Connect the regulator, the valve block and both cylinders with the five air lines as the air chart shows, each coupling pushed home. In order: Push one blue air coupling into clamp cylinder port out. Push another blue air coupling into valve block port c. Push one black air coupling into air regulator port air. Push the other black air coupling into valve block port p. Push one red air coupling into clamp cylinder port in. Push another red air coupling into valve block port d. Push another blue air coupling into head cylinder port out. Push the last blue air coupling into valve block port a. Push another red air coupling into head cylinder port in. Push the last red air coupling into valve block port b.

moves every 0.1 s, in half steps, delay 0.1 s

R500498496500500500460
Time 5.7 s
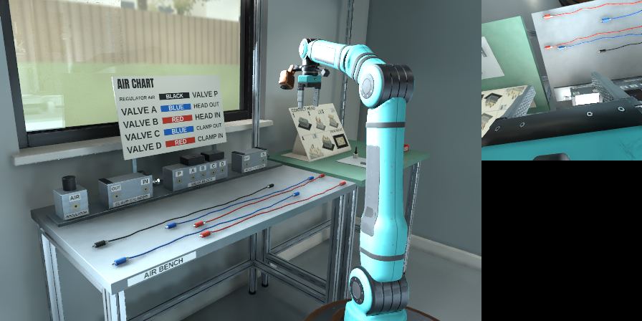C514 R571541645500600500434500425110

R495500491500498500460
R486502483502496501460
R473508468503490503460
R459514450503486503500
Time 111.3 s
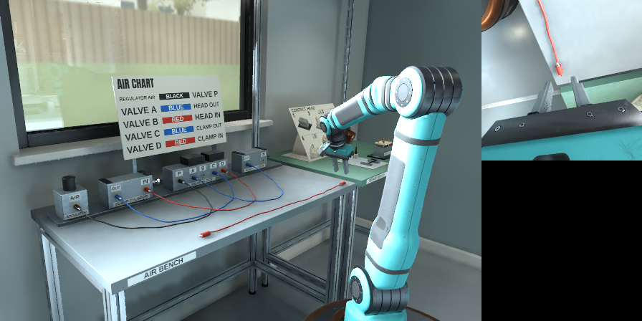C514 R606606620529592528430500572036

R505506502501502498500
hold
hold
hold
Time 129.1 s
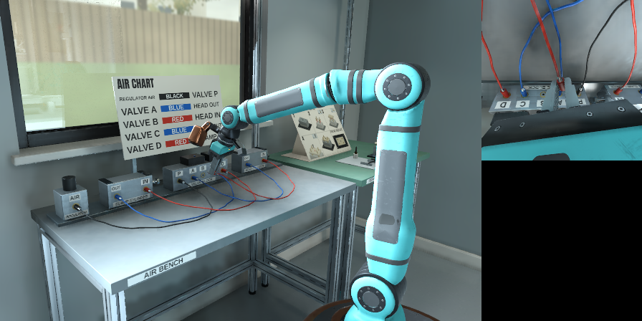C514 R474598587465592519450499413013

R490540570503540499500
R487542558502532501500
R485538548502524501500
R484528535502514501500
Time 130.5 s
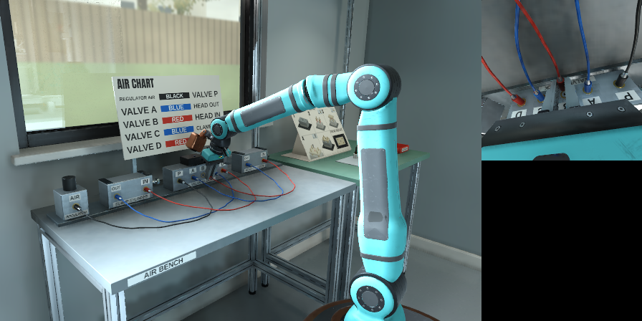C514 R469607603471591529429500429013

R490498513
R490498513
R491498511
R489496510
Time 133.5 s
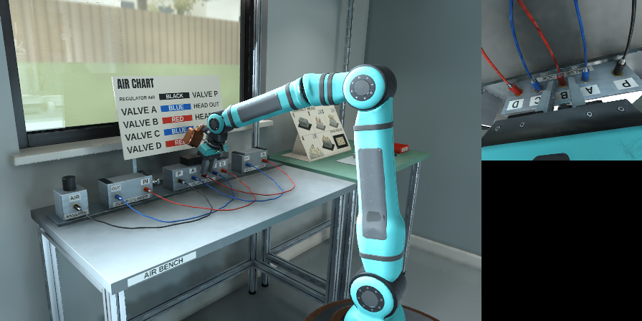C514 R468598603471591529429500429054

R544414419500500500540
R547420407500500500538
R548428401
R545438402
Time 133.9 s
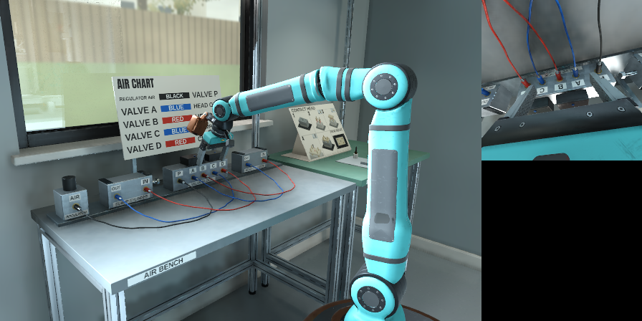C514 R474586589471591529429500429110

R542450409
R536460417
R529468432
R522474446
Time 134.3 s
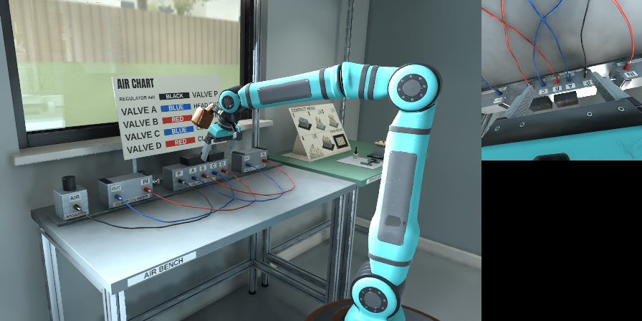C514 R480579576471591529429500429110

R517482464
R511488476
R508492486
hold
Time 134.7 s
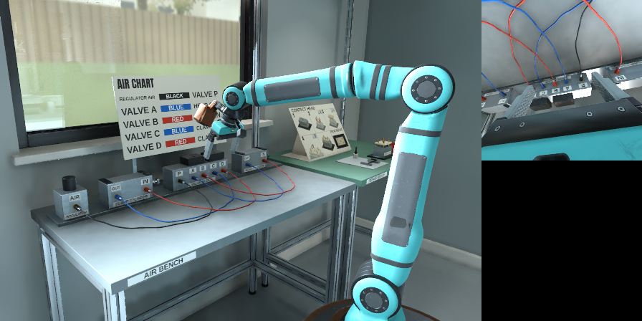C514 R482576571471591529429500429110

R504496495
hold
hold
hold
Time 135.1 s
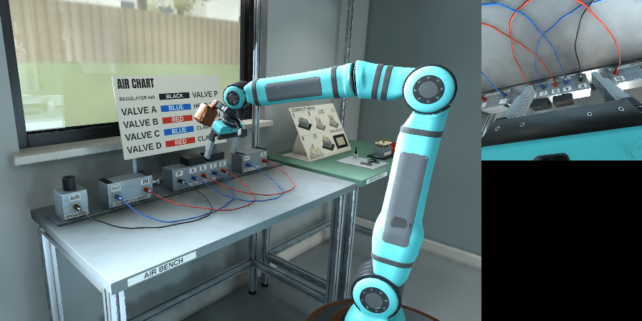C514 R482576571471591529429500429110

hold
hold
hold
hold
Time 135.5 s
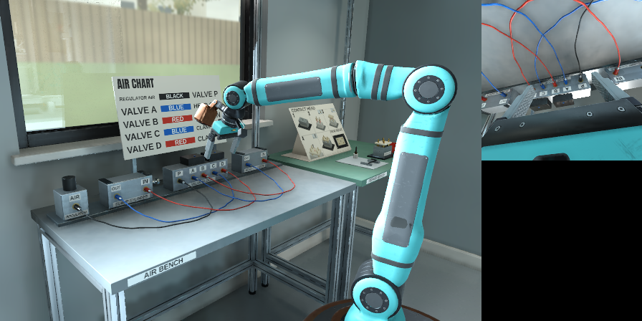C514 R482576571471591529429500429110

hold
hold
hold
hold
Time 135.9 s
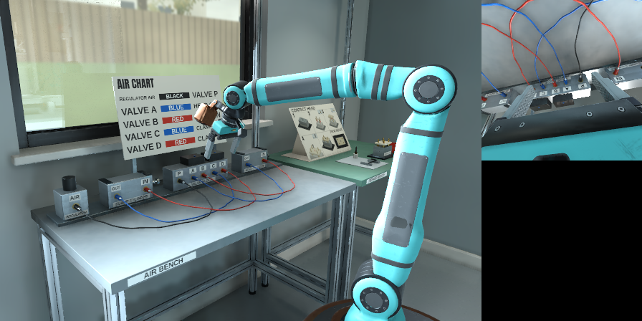C514 R482576571471591529429500429110

done
